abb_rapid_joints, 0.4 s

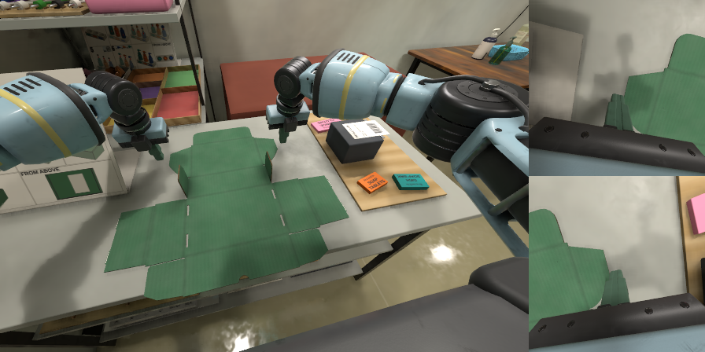R joints 125 23 -97 63 87 -76 41, 695 -186 40, 21 -1 -98, -1 -100 1, 0. L joints 123 24 -94 62 85 -78 39, 697 193 40, 21 0 -98, 0 -100 0, 0. Torso joints 324. Base. Head -13 48. Camera 217 -17 423, 65 -15 -75, -22 -98 0
T_ROB_R: MoveAbsJ [124.8,23.0,-97.2,62.6,86.5,-76.4,41.0], vmax, fine, tool0;
T_ROB_R: g_MoveTo 0.0;
T_ROB_L: MoveAbsJ [123.2,23.7,-94.1,61.9,84.7,-77.8,39.1], vmax, fine, tool0;
T_ROB_L: g_MoveTo 0.0;
Set_torso [324.4];
Set_base [0.0,0.0,0.0];
Set_head [-12.6,48.3];

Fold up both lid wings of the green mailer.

T_ROB_R: MoveAbsJ [124.1,23.0,-97.1,62.2,86.3,-75.7,40.5], vmax, fine, tool0;
T_ROB_L: MoveAbsJ [122.5,23.4,-94.1,61.7,84.3,-77.3,39.2], vmax, fine, tool0;
T_ROB_L: g_MoveTo 0.5;
Set_base [-0.1,0.0,0.0];
